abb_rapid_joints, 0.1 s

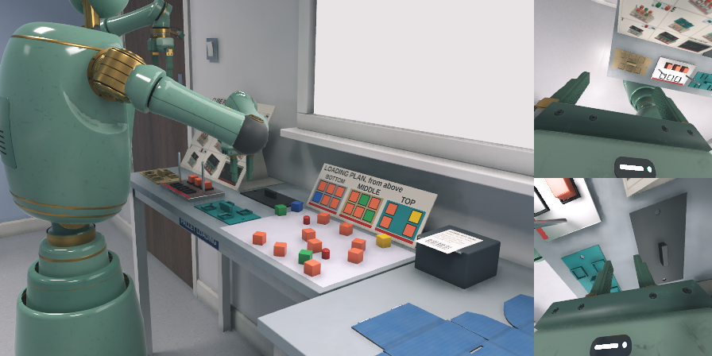R joints 70 35 -69 109 108 -122 23, 464 -142 74, 0 1 -100, 100 -7 0, 37. L joints 138 64 -100 111 164 -135 99, 424 324 358, 0 0 -100, 0 -100 0, 110. Torso joints 254. Base. Camera -283 -1366 441, 55 80 -25, 83 -56 0
T_ROB_R: MoveAbsJ [69.7,34.9,-69.3,108.8,108.2,-122.1,23.3], vmax, fine, tool0;
T_ROB_R: g_MoveTo 37.0;
T_ROB_L: MoveAbsJ [138.2,64.4,-99.7,110.7,163.9,-135.0,98.8], vmax, fine, tool0;
T_ROB_L: g_MoveTo 110.0;
Set_torso [254.2];
Set_base [0.0,0.0,0.0];

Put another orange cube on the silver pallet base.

T_ROB_R: MoveAbsJ [66.1,43.4,-64.5,110.9,108.5,-121.7,17.5], vmax, fine, tool0;
T_ROB_L: MoveAbsJ [138.1,64.4,-99.7,110.8,163.8,-134.9,98.8], vmax, fine, tool0;
Set_base [0.1,0.2,0.0];
